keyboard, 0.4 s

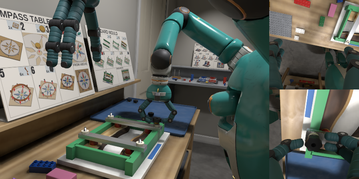R 95 271 771, 0 100 1, -99 0 12, 39, tips 0 -29 129, 12 27 131, -12 27 131. L -94 20 393, 0 100 0, 20 0 98, 126, tips 0 75 145, 12 -74 147, -12 -74 147. Base. Camera 1218, 1 19 98, 100 -5 0

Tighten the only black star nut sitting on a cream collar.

R> d1 s1 q47
